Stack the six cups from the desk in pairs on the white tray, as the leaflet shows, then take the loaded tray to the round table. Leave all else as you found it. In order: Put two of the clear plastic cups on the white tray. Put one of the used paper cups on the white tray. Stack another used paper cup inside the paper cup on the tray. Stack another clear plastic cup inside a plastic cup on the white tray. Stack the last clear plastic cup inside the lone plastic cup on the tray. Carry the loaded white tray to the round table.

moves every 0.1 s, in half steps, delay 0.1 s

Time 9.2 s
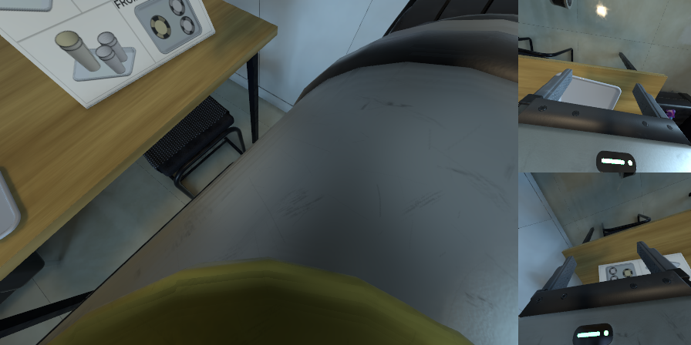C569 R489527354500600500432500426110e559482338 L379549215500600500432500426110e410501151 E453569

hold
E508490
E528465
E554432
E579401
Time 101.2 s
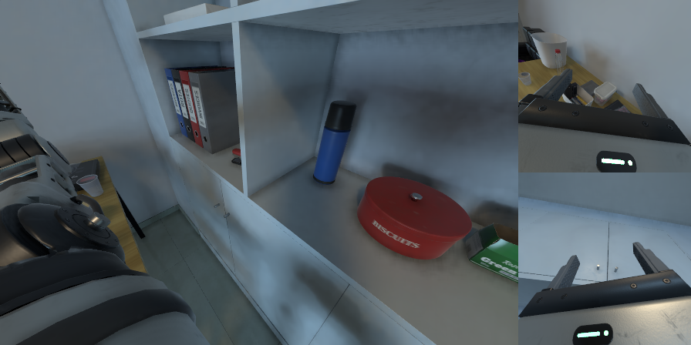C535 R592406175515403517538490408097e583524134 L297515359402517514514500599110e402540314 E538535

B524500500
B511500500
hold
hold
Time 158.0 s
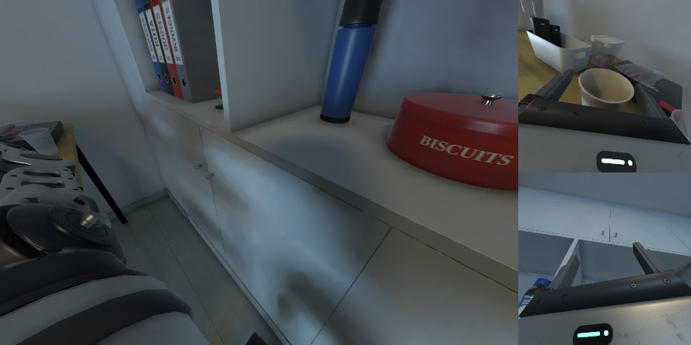C535 R592406174515403517538490408097e583525134 L285552359404509526526500597110e402547313 E538535

hold
L500498502
L500496506500500500497
hold
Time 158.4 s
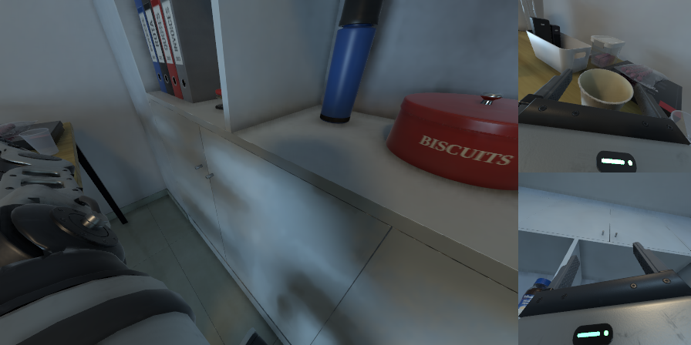C535 R592406174515403517538490408097e583525134 L284552360404508526526500597107e401546312 E538535

L500500500500500500497
L500500500
L500500500500500500497
hold
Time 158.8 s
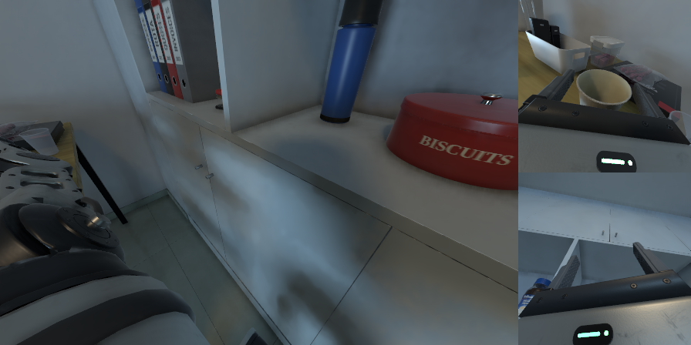C535 R592406174515403517538490408097e583525134 L284552360404508526526500597101e401546312 E538535

L500500500500500500497
hold
L500500500500500500497
hold
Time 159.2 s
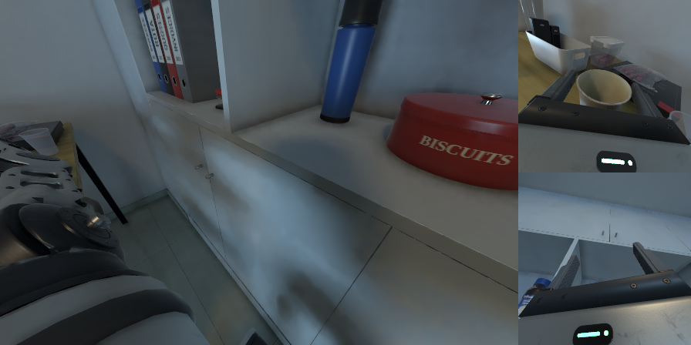C535 R592406174515403517538490408097e583525134 L284552360404508526526500597095e401546312 E538535

L500500500500500500497
hold
L500500500500500500497
hold
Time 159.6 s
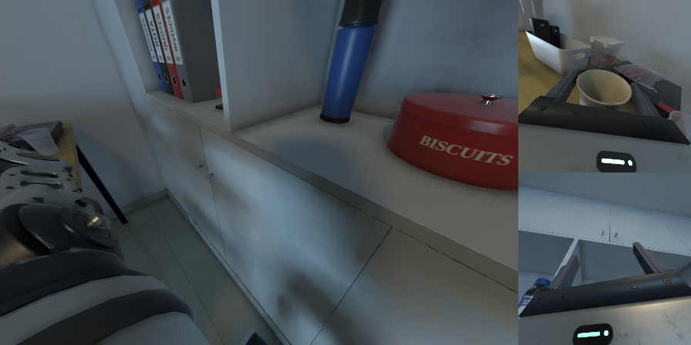C535 R592406174515403517538490408097e583525134 L284552360404508526526500597089e401546312 E538535

L500500500500500500497
hold
L500500500500500500497
hold
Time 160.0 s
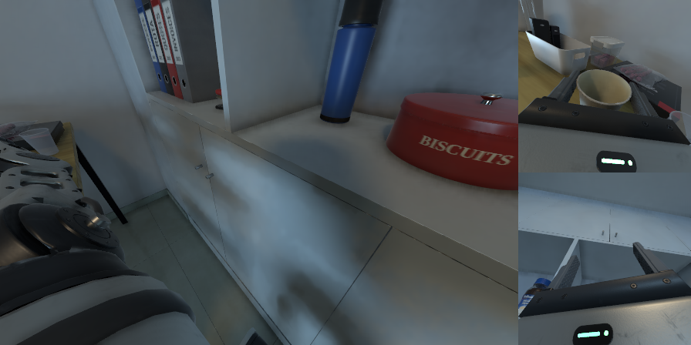C535 R592406174515403517538490408097e583525134 L284552360404508526526500597083e401546312 E538535

L500500500500500500497
hold
hold
L500500500500500500497
hold
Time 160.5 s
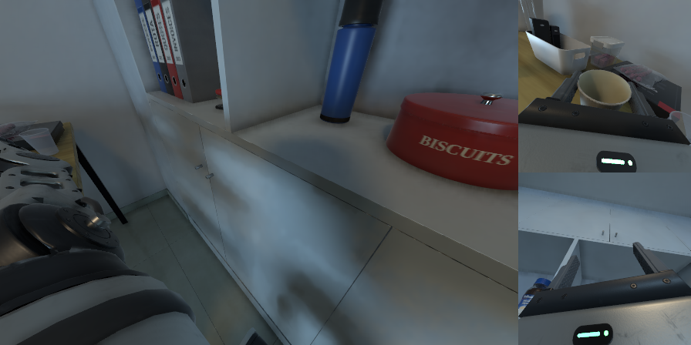C535 R592406174515403517538490408097e583525134 L284552360404508526526500597079e401546312 E538535

hold
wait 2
L500500500500500500497
L500500500500500500496
hold
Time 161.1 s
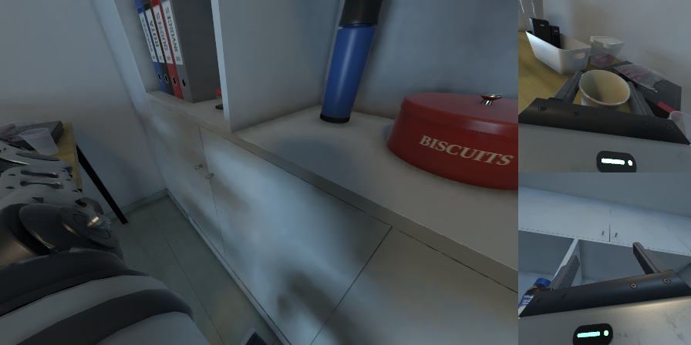C535 R592406174515403517538490408097e583525134 L284552360404508526526500597074e401546312 E538535

hold
hold
L500494500
L500486500
L500476498
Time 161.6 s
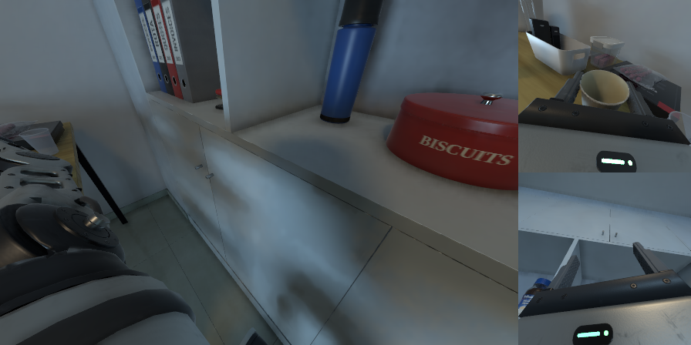C535 R592406174515403517538490408097e583525134 L285550360404509526526500597074e402546313 E538535

L498470498
L498464500
L500458500
L502456500
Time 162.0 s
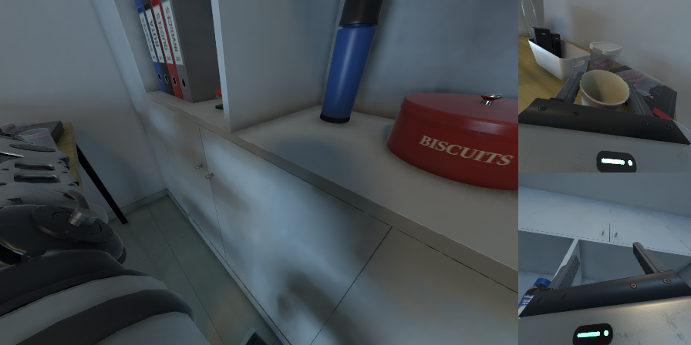C535 R592406174515403517538490408097e583525134 L284543360404509526526500597074e402542314 E538535

L500456500
L500458500
L502458500
L502456498
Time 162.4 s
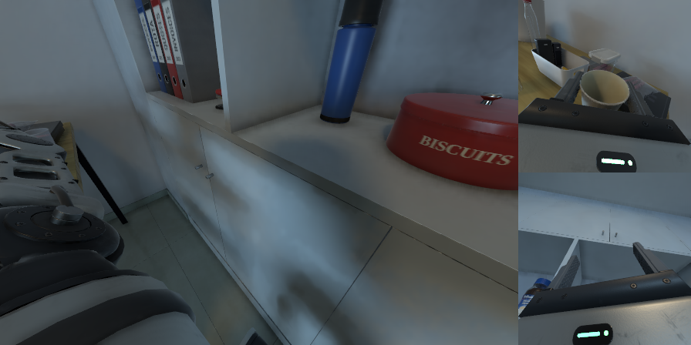C535 R592406174515403517538490408097e583525134 L285533360404509525526500597074e401538314 E538535

L502458498
L500462500
L500468500
L500478500
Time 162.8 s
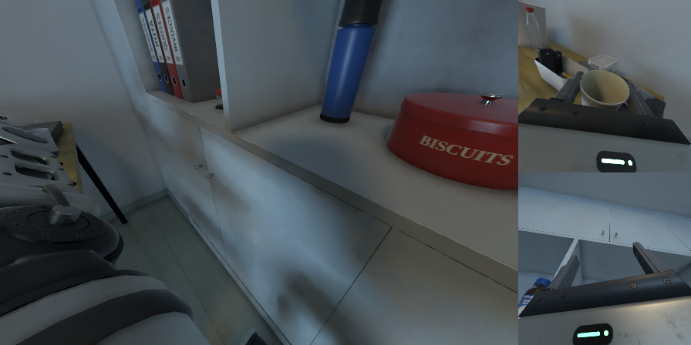C535 R592406174515403517538490408097e583525134 L285525359404509525526500597074e400535312 E538535

L500486500
L500492500
hold
hold
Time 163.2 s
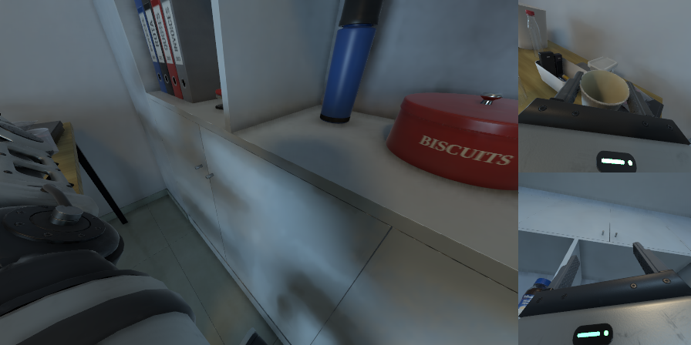C535 R592406174515403517538490408097e583525134 L285522359404509526526500597074e400533312 E538535

hold
R500498500 L500498500
R500492500e500492500 L500492500e500490500
R502482500e500480500 L500480500e500478500
R502472502e500470500 L500470500e500470500
R500462500e500462500 L500462500e500462500
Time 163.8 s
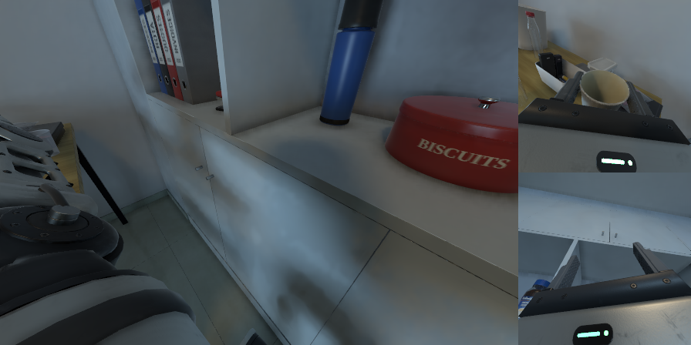C535 R592406174515403517538490408097e583523134 L285522359404508526526500597074e400532312 E538535

R498454500e500454500 L500456500e498454498
R500448500e498448500 L500446500e496448496
R500450500e498450500 L500450500e498450496
R500454500e500454500 L500454498e498454498
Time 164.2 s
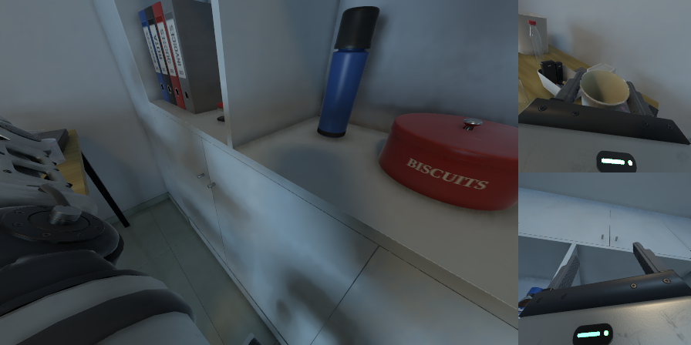C535 R592405174515403517538490408097e582522134 L285521359404508525526500597074e399531311 E538535

R500460500e502460500 L500462500e500460500
R500462500e502462500 L500462500e500460500
R500460500e500460500 L500460502e500458500
R502458500e500456500 L500456500e500458500
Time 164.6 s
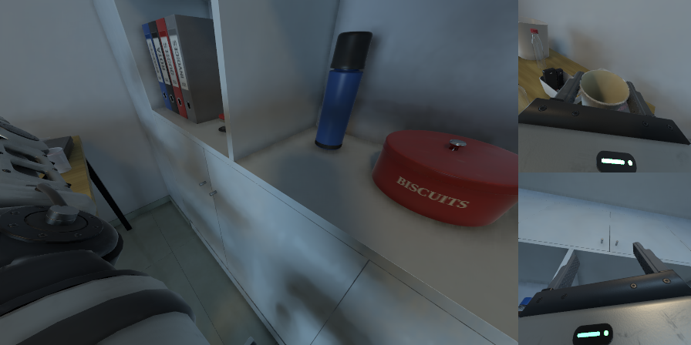C535 R592405174515403517538490408097e583522134 L285521359404509526526500597074e399531311 E538535

R500456500e500456500 L500456500e500458500
R500456500e500456500 L500458500e500458500
R500458500e500458500 L500458500e500456500
R500458500e500458500 L500458500e500458500
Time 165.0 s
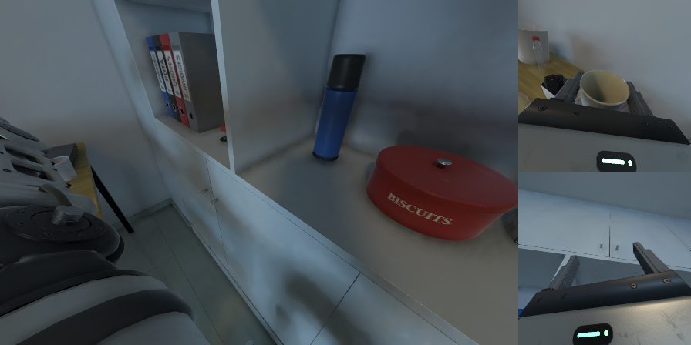C535 R592404175515403517538490408097e583522134 L285521359404508526526500597074e399531311 E538535

R500458500e500458500 L500460500e500458500
R500460500e500460500 L500460500e500460500
R500462500e500462500 L500460500e500462500
R500462500e500462500 L500460500e500460500
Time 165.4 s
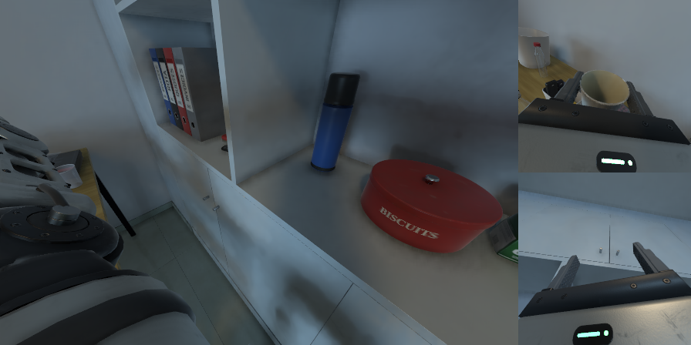C535 R592404174515403517538490408097e582522134 L285521359404508526526500597074e399531311 E538535

R500458500e500458500 L500458500e500458500
R500458500e502460500 L500460500e500458500
R500460500e502460500 L500460500e500460500
R500464500e500464500 L500464502e502462502
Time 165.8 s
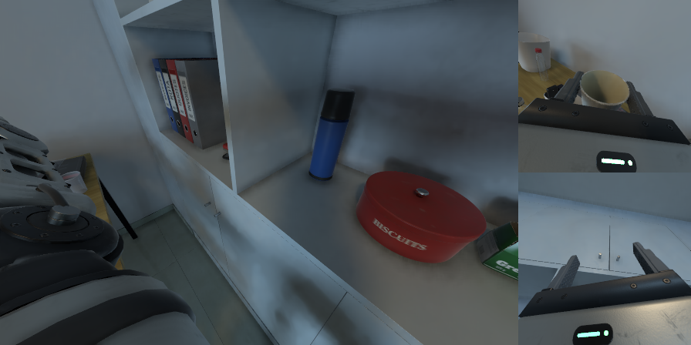C535 R592404174515403517538490408097e583522134 L285521359404509526526500597074e399531311 E538535

R500472500e502472498 L500472500e504468506
R500482500 L500482500
R500492500e500492500 L500490500e502492502
hold
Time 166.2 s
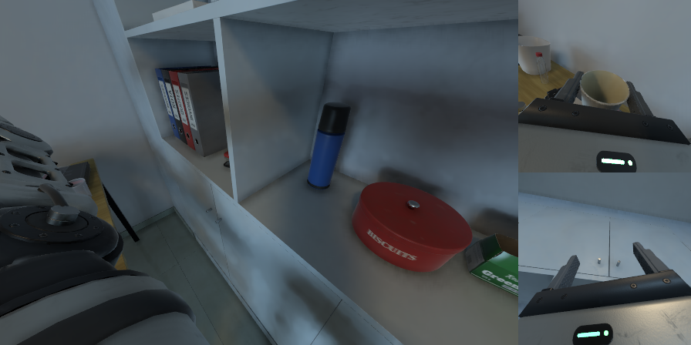C535 R592406174515403517538490408097e583524134 L285522359404509526526500597074e400533312 E538535

hold
hold
R500498500
hold
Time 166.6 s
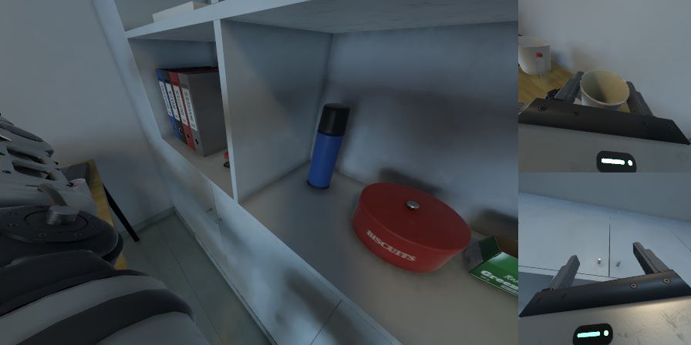C535 R592406174515403517538490408097e583525134 L285523359404508526526500597074e400533312 E538535

B498500500
B495500500
B491500500
B488500500
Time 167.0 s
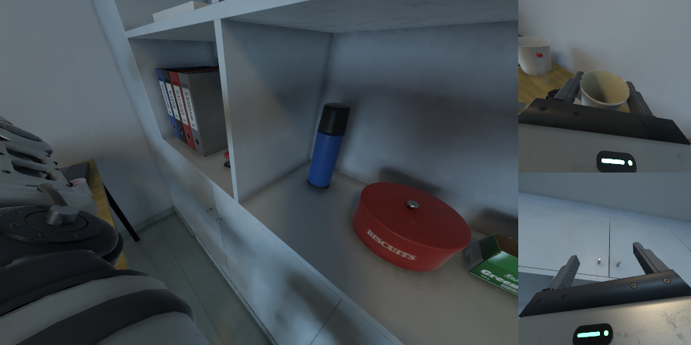C535 R592406174515403517538490408097e582525133 L285523359404508526526500597074e399533311 E538535

B484500500
B480500500
B476500500
B473500500
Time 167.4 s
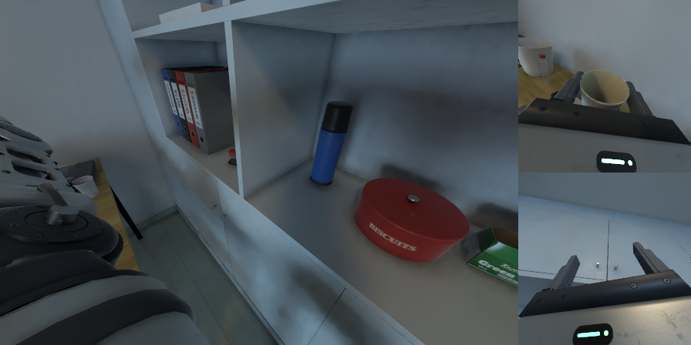C535 R592406174515403517538490408097e582525133 L285522359404508526526500597074e399533310 E538535

B470500500
B466500500
B463500500
B459500500
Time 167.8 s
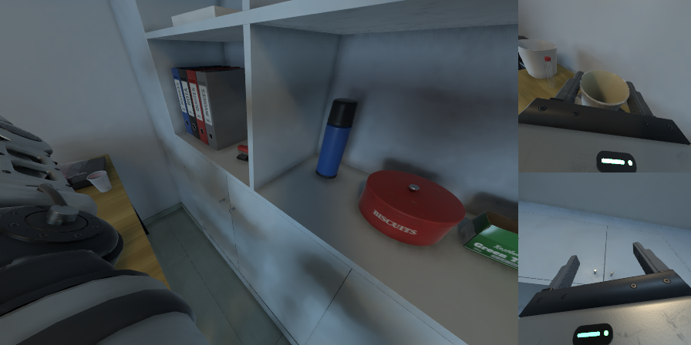C535 R592406174515403517538490408097e581525132 L285522359404508526526500597074e398533310 E538535

B456500500
B453500500
B451500500
B448500499
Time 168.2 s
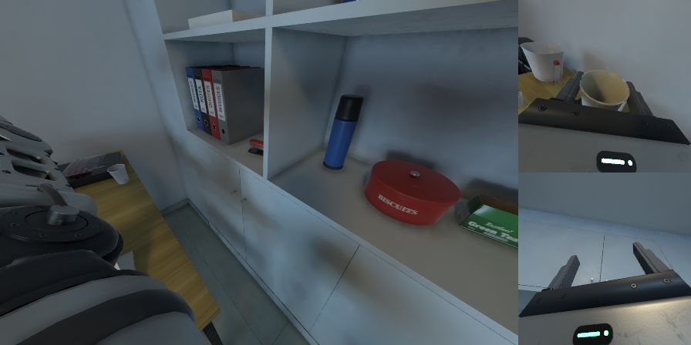C535 R592406174515403517538490408097e581525132 L285522359404508526526500597074e398533309 E538535

B445500499
B442500500
B440500500
B438500500
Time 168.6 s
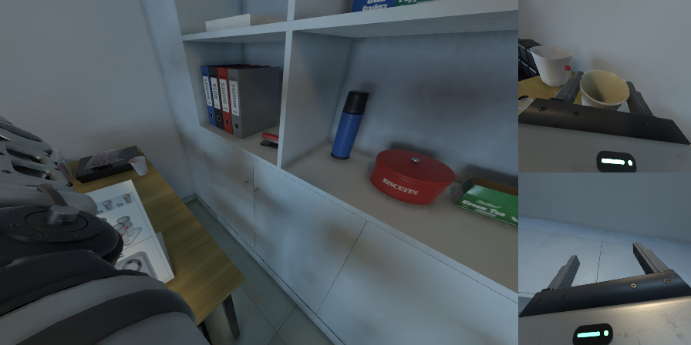C535 R592406174515403517538490408097e581525131 L285522359404508526526500597074e397533309 E538535

B436500500
B434500500
B433500500
B431500500
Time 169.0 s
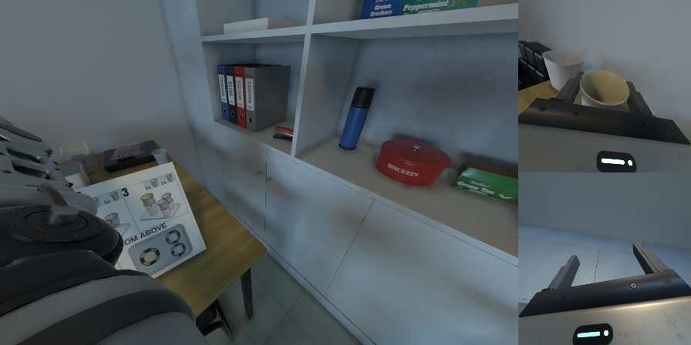C535 R592406174515403517538490408097e581525131 L285522359404508526526500597074e397533309 E538535

B430500500
B428500500
B427500500
B427500499
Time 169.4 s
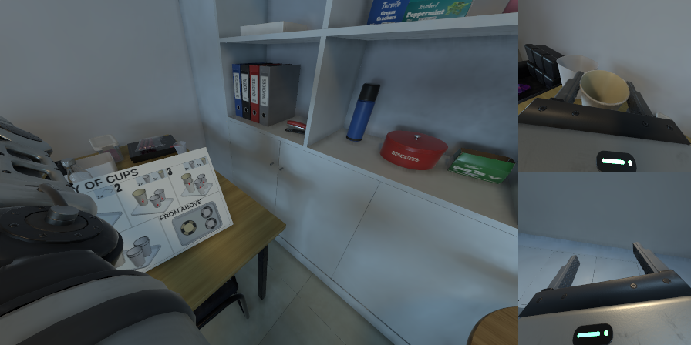C535 R592406174515403517538490408097e580525131 L285522359404508526526500597074e397533308 E538535

B427500499
B426500500
B425500500
B425500500
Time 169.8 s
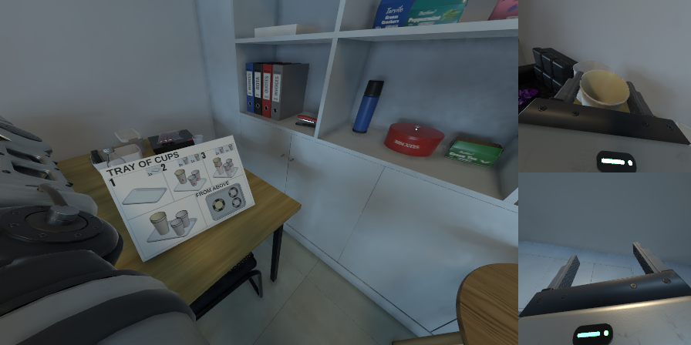C535 R592406174515403517538490408097e580525130 L285522359404508526526500597074e397533308 E538535

B426500500
B427500500
B427500500
B428500500
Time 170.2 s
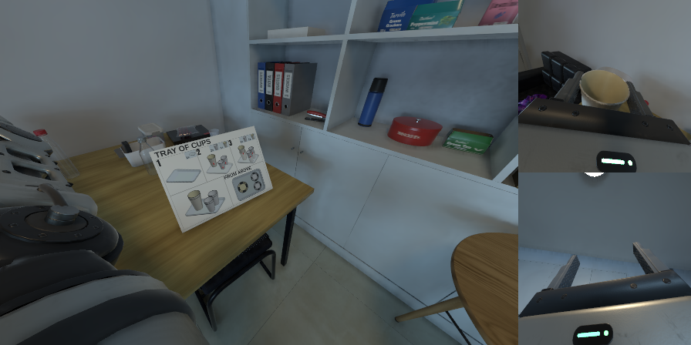C535 R592406174515403517538490408097e580525131 L285522359404508526526500597074e397533308 E538535

B429500500
B430500499
B431500499
B433500500
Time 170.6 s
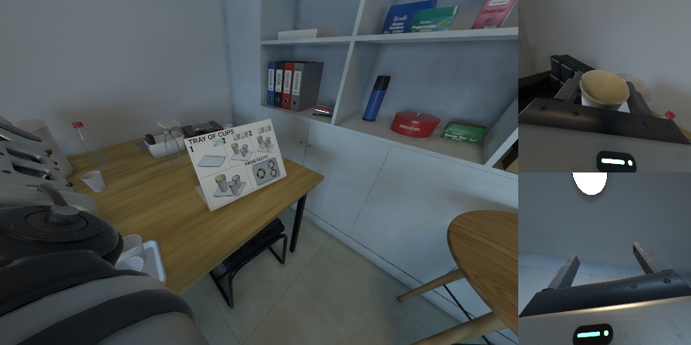C535 R592406174515403517538490408097e580525131 L285522359404508526526500597074e397533309 E538535

B435500500
B436500500
B438500500
B441500500
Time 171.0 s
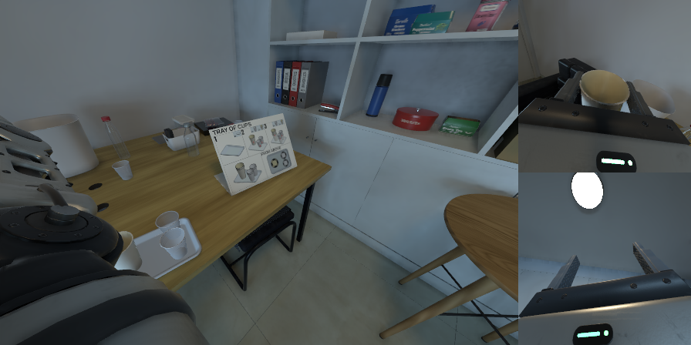C535 R592406174515403517538490408097e581525131 L285522359404508526526500597074e397533309 E538535

B443500500
B446500500
B448500500
B451500500
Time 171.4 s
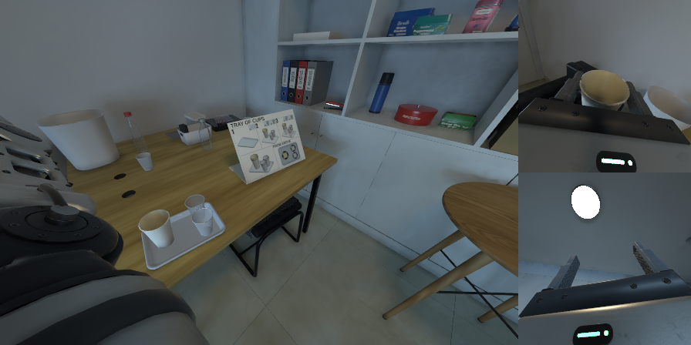C535 R592406174515403517538490408097e581525132 L285523359404509526526500597074e398533309 E538535

B454500500
B457500500
B461500500
B464500499
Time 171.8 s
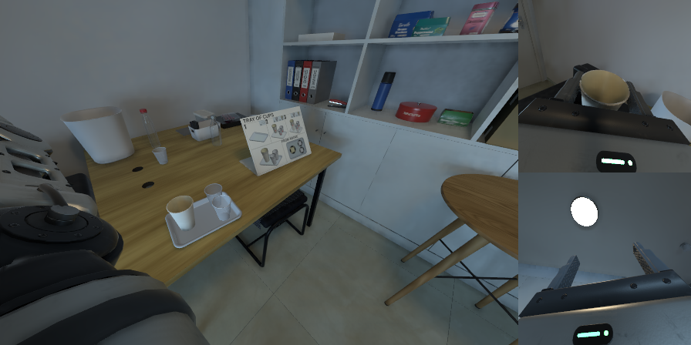C535 R592406174515403517538490408097e582525132 L285522359404509526526500597074e398533310 E538535

B467500499
B470500500
B474500500
B478500500
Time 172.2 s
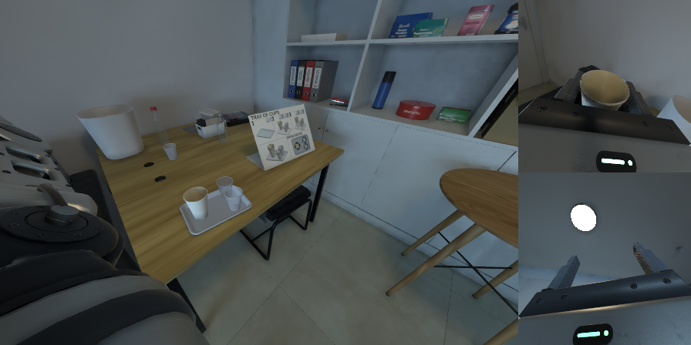C535 R592406174515403517538490408097e582525133 L285522359404509526526500597074e399533311 E538535

B481500500
B485500500
B489500500
B492500500
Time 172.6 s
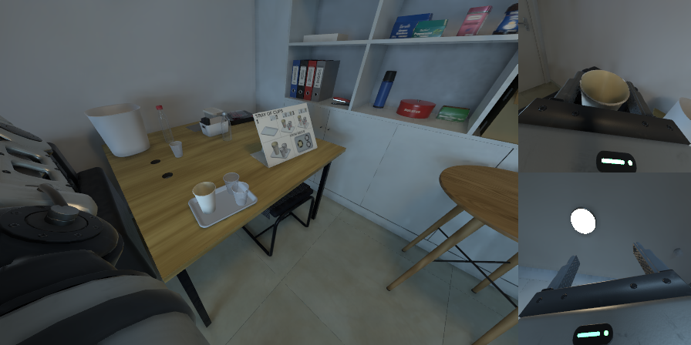C535 R592406174515403517538490408097e583525134 L285523359404509526526500597074e399533311 E538535

hold
hold
hold
hold
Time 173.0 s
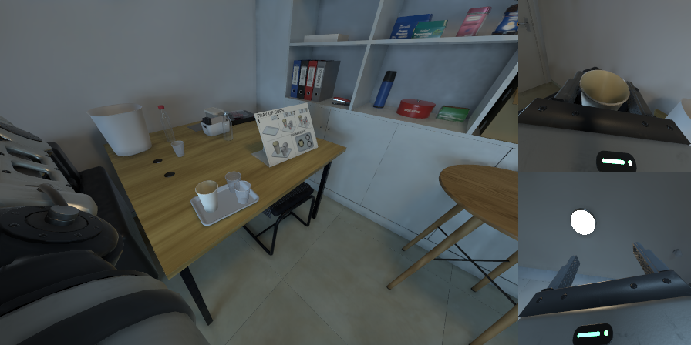C535 R592406174515403517538490408097e583525134 L285522359404508526526500597074e399533312 E538535

hold
L508502506500502500500
L520506514
L532510524500504500500
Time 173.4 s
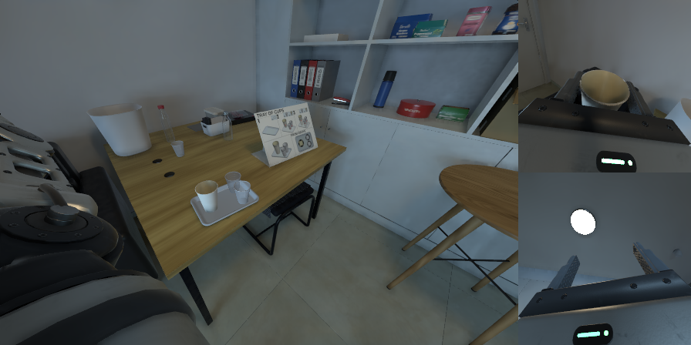C535 R592406174515403517538490408097e583525134 L286523360404509526527500596074e402536314 E538535

L540512531500506500500
L550514537500510500500e536552530
L557518543500510500500e534560522
L561518543500510500500e530562512
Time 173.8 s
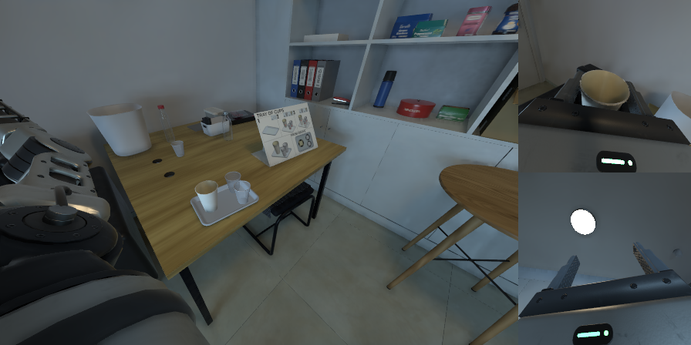C535 R592406174515403517538490408097e583524134 L296525367406509532532500595074e409548321 E538535

L563516541500510500500e524560502
L564514537500510500500e518558494
L563516537500510500500e514554488
L563518539500510500500e510550482
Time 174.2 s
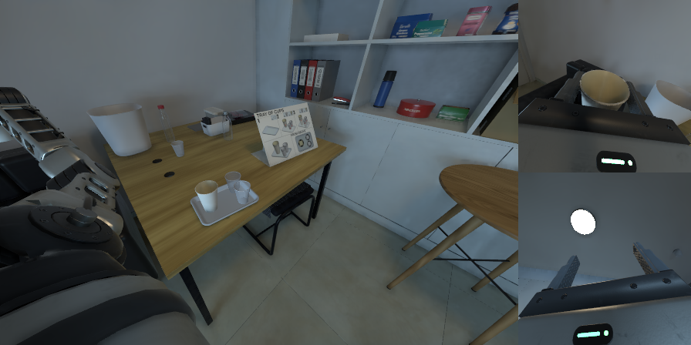C535 R592406174515403517538490408097e583524134 L310529376408509539539500592074e414560320 E538535

L565518539500512500500e506544478
L565518537500512500500e502540476
L563516537500510500500e496534474
L563516537500510500500e492528474
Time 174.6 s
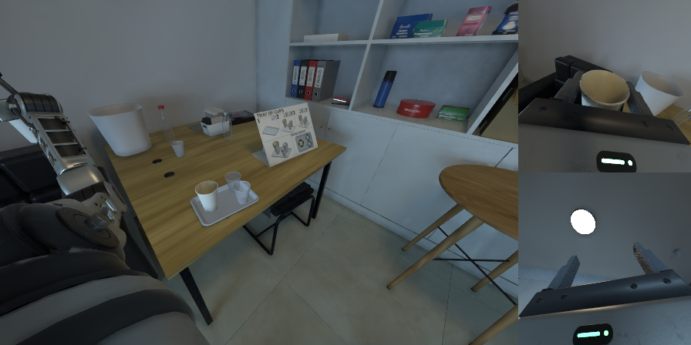C535 R592406174515403517538490408097e583525134 L325533384412509547547500588074e414570315 E538535

L566516533500512500500e492524472
L568518529500512500500
L570520527500512500500
L570520525500512500500
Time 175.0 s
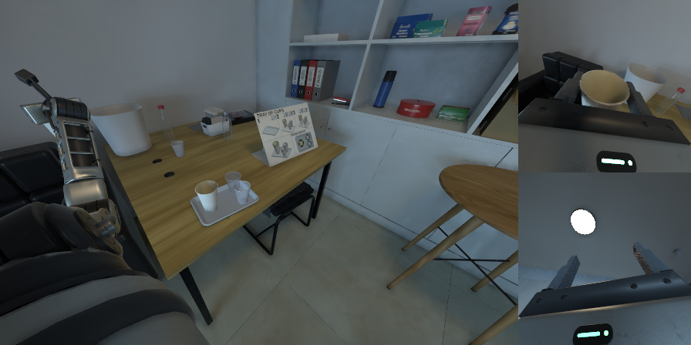C535 R592406174515403517538490408097e583525134 L340537391416509554554500584074e415576311 E538535

L570516523500512500500
L572518519500512500500
L574520517500512500500
L574522515500512500500
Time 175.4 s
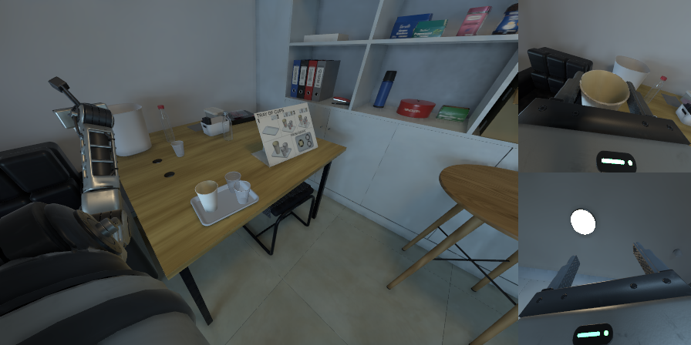C535 R592406174515403517538490408097e583525134 L356542396422509561562500579074e420582309 E538535

L574520513500512500500
L572520511500512500500
L570518509500512500500
L572520509500512500500e526524490
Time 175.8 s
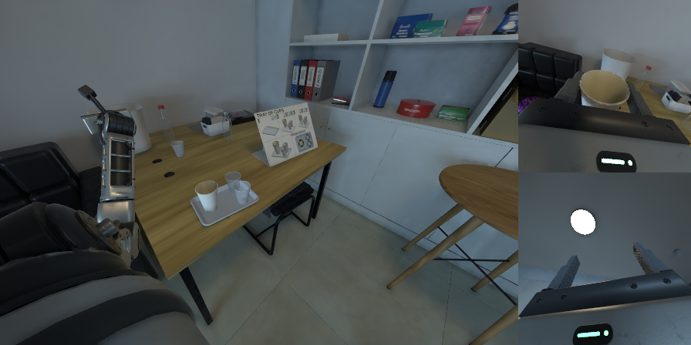C535 R592406174515403517538490408097e583525134 L373546398428508568569500573074e424588306 E538535

L574520507500512500500
L576520505500514500500
L576520501500514500500
L576522499500514500500
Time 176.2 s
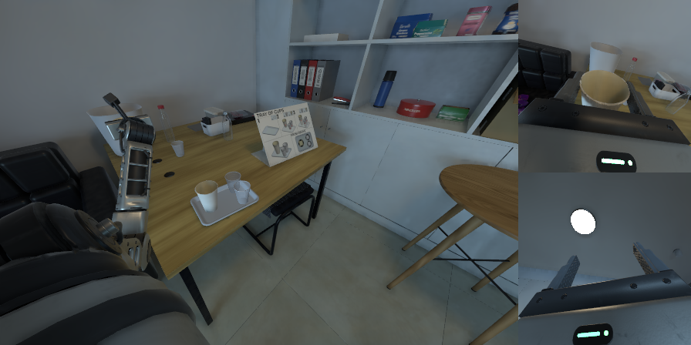C535 R592406174515403517538490408097e583525134 L390550399435508575576500565074e430593302 E538535

L576522497500514500500e528524482
L576522495500512500500
L576522491500512500500
L572524487500514500500
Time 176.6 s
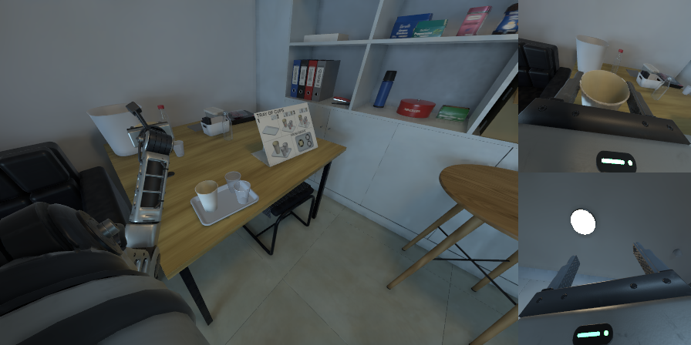C535 R592406174515403517538490408097e583524134 L407555398442508581582500558074e436598298 E538535

L572522485500514500500
L576520483500514500500
L582520479500514500500e526518470
L584520473500514500500
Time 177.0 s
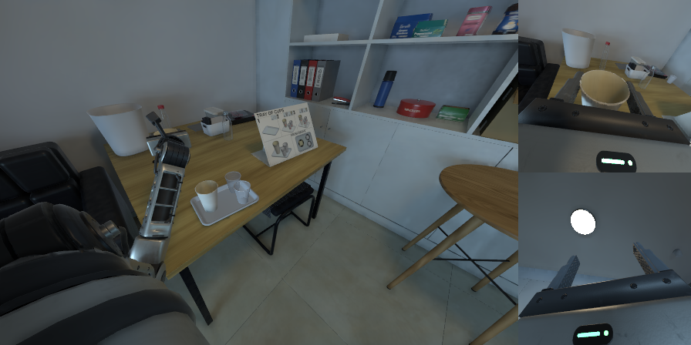C535 R592406174515403517538490408097e583524134 L424560394452508587587500549074e440602291 E538535

L584518469500516500500
L580520465500516500500e525518458
L572526465500516500500
L558528473500514500500
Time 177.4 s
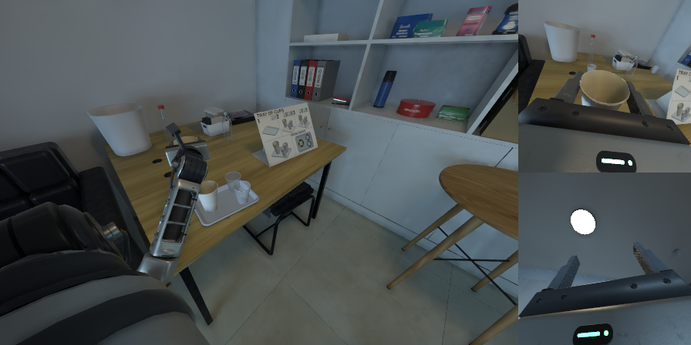C535 R592406174515403517538490408097e583525134 L442565387462508592592500538074e445606282 E538535

L542530481500514500500
L524534488500510500500
L508536496500506500500
L500532500
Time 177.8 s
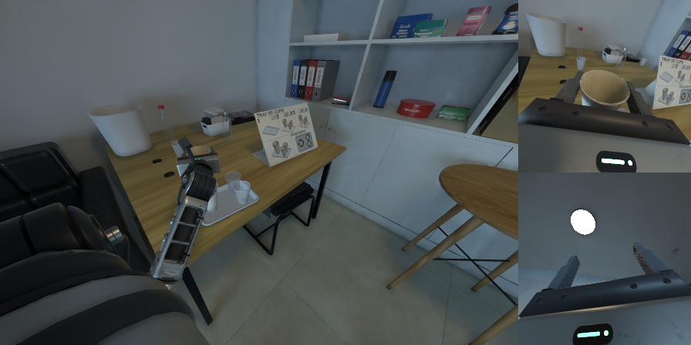C535 R592406174515403517538490408097e583525134 L450572383470508595595500530074e444607274 E538535

L498526500
L498516500
hold
hold
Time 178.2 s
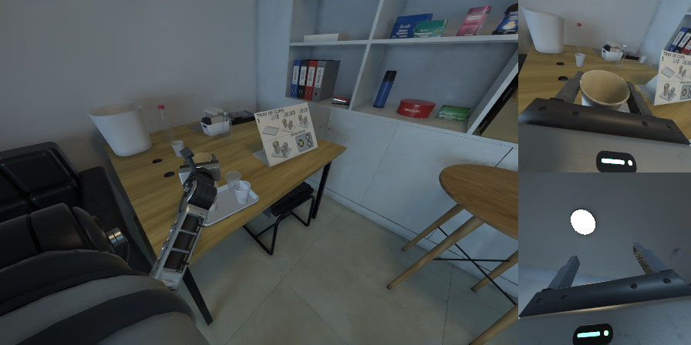C535 R592406174515403517538490408097e583525134 L449577383471508595596500529074e444607271 E538535

hold
L500504500
L500512500
L500522500
L502528500
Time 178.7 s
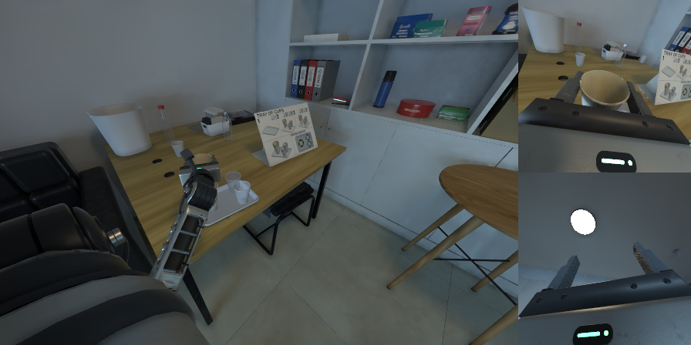C535 R592406174515403517538490408097e583525134 L449578383471508595596500529074e445608270 E538535

L502536500e512504480
L500540500
L498542498
L498542498
